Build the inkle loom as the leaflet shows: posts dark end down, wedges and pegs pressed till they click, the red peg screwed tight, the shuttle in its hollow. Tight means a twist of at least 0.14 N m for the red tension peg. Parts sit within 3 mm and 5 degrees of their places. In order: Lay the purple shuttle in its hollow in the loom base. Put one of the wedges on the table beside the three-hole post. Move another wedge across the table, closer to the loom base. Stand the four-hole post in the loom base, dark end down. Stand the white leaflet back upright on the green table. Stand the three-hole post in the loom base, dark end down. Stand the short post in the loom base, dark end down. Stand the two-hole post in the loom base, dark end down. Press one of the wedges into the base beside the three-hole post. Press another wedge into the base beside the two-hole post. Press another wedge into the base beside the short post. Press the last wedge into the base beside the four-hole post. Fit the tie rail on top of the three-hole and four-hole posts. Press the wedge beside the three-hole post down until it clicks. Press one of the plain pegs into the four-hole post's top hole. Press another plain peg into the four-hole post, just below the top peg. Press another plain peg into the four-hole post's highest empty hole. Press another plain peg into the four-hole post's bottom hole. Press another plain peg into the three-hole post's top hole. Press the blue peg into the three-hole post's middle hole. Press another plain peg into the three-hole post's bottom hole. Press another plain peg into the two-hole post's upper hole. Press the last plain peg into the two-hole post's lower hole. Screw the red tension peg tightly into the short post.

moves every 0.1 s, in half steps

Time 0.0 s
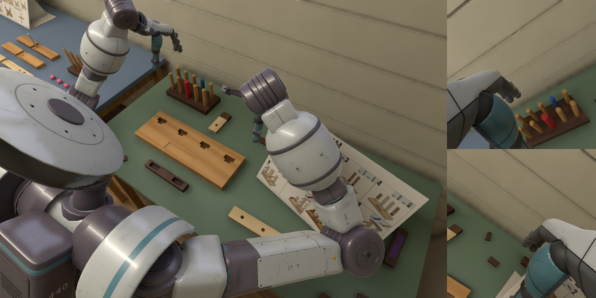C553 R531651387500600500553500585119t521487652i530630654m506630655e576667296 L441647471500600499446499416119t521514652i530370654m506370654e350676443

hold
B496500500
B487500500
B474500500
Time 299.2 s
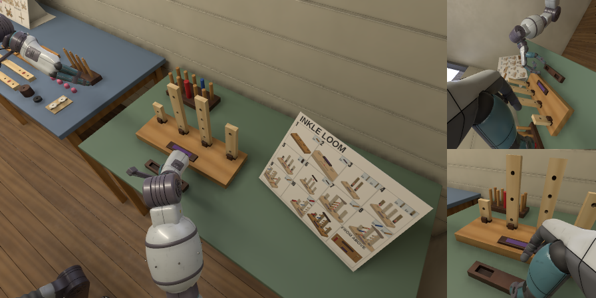C553 R447695369463588528552494585028t522524653i522591654m508554592e467714238 L371639431544582537426510566037t521481653i521403655m509446593e231637400

R504542483495514515500
R504530488495512510500
R504518492496508506500
R501508497
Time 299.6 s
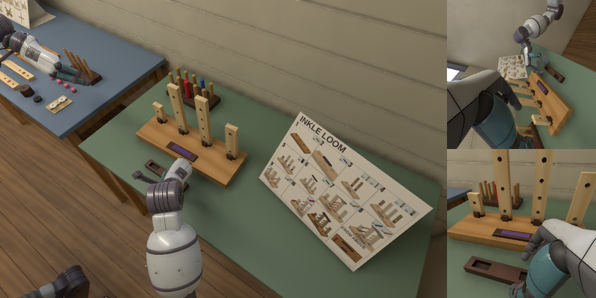C553 R448700367459586529558500582031t522522653i522594654m508554593e464718234 L371639431544582537426510566037t521481653i521403655m509446593e231637400

R500504500500500500500
hold
hold
R501504502
R501512502
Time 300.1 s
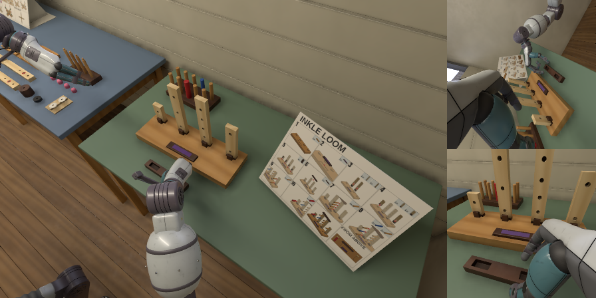C553 R448701367459586529558500581031t522522653i522594654m508554593e464718234 L371639431544582537426510566037t521481653i521403655m509446593e231637400

R500516504
R500518504
R500516506502498499500
R500516504
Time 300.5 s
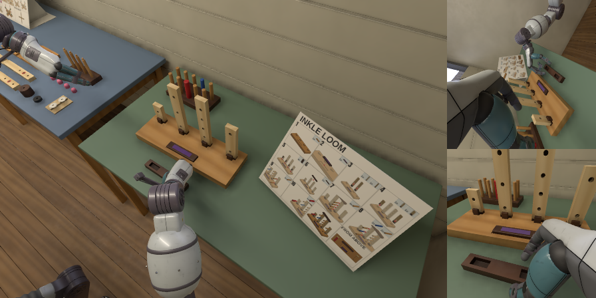C553 R448704368459586529557500582031t522522653i522594654m508554593e463719233 L371639431544582537426510566037t521481653i521403655m509446593e231637400

R501510504
hold
R500502500
hold
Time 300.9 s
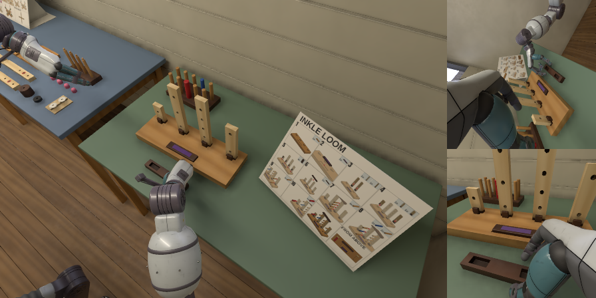C553 R448706368459586529557499582031t522522653i522594654m508554593e462720233 L371639431544582537426510566037t521481653i521403655m509446593e231637400

hold
R500502500
R500506500
R498510501498500501500
R498512501
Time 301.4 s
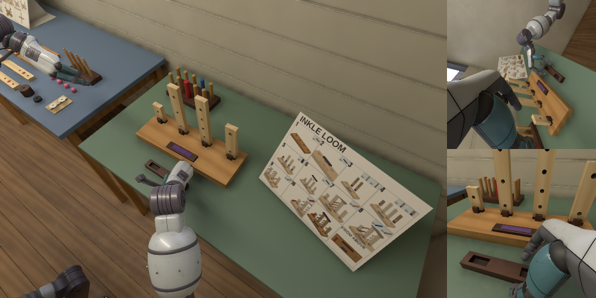C553 R448707368459586529557500582031t522522653i522594654m508554593e462720232 L371639431544582537426510566037t521481653i521403655m509446593e231637400

R500510500
R500508500
R500508500
R500508500
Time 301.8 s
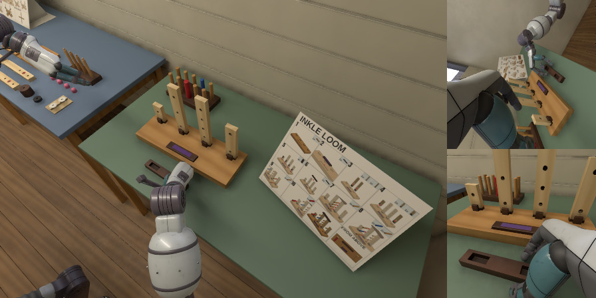C553 R447708368459586529557500582031t522522653i522594654m508554593e461721232 L371639431544582537426510566037t521481653i521403655m509446593e231637400

R500506500
R500504500
R500504500
R500506500
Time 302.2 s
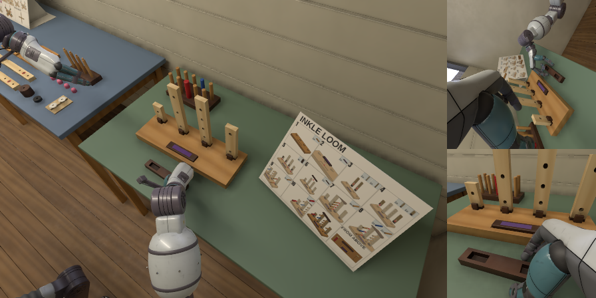C553 R448710368459586529557500582031t522522653i522594654m508554593e461721232 L371639431544582537426510566037t521481653i521403655m509446593e231637400

R500506500
R500500500
hold
Rt499499501
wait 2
